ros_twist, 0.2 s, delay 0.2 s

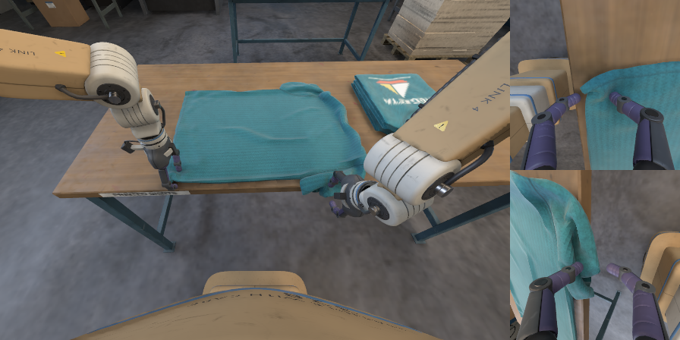R 357 -217 11, 50 1 -87, -87 -2 -50, 35, tips 0 -26 146, 0 26 147. L 414 230 17, 0 0 -100, 100 2 0, 43, tips 0 30 146, 0 -30 147. Base. Head 0 54. Camera 103 0 480, 59 0 -81, 0 -100 0

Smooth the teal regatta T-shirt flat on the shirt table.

right_twist: {linear: {x: 0.000, y: 0.000, z: 0.000}, angular: {x: 0.00, y: 0.00, z: 0.00}}
right_gripper: {position: 0.032}
right_thumb: {thumb_x: 0.000, thumb_y: 0.015, thumb_z: -0.001}
right_index: {index_x: 0.000, index_y: -0.021, index_z: -0.001}
left_twist: {linear: {x: -0.003, y: 0.000, z: -0.005}, angular: {x: 0.00, y: 0.00, z: 0.00}}
left_gripper: {position: 0.039}
left_thumb: {thumb_x: 0.000, thumb_y: -0.025, thumb_z: -0.003}
left_index: {index_x: 0.000, index_y: 0.019, index_z: 0.000}
cmd_vel: {linear: {x: 0.000, y: 0.000}, angular: {z: 0.00}}
head: {pan: 0.00, tilt: 0.00}
